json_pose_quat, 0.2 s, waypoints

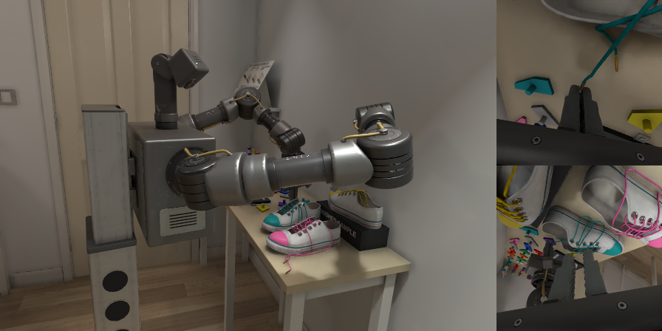R 546 -172 204, -2 59 -81, -75 -55 -38, 12. L 591 110 53, 24 26 -94, -97 13 -21, 2. Base. Camera -154 -898 507, 45 86 -25, 89 -46 4
{"right": {"position": [0.546, -0.172, 0.204], "rotation": [0.281, -0.869, 0.385, 0.136], "gripper": 0.012}, "left": {"position": [0.591, 0.110, 0.053], "rotation": [0.177, -0.660, 0.730, 0.015], "gripper": 0.002}, "base": [0.000, 0.000, 0.000]}

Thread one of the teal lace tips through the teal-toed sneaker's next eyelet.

{"right": {"position": [0.543, -0.182, 0.210], "rotation": [0.241, -0.776, 0.549, 0.196]}, "left": {"position": [0.589, 0.145, 0.047], "rotation": [0.180, -0.634, 0.742, 0.121], "gripper": 0.000}}
